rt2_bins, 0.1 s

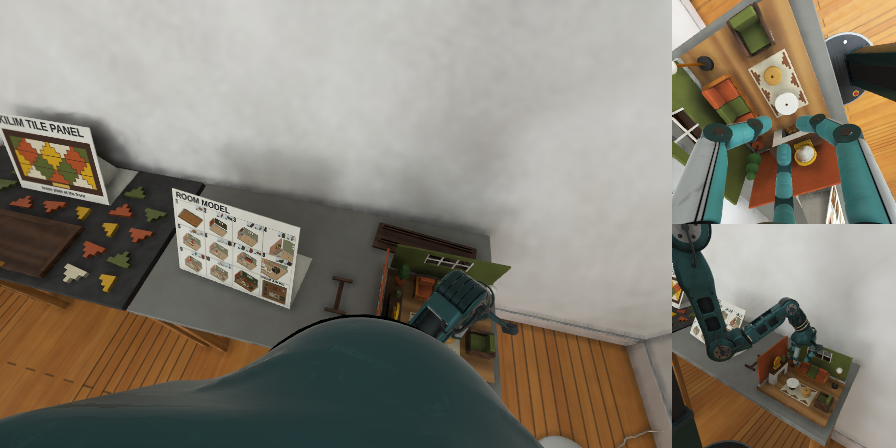R 361 -204 209, 1 2 -100, -57 82 1, 35, tips 0 -26 153, 22 13 153, -22 13 153. Base. Camera 95 17 922, 54 13 -83, 24 -97 0

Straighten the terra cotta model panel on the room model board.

0 128 128 128 128 128 128 195 128 128 128 128 128 128 128 128 128 128 128 128
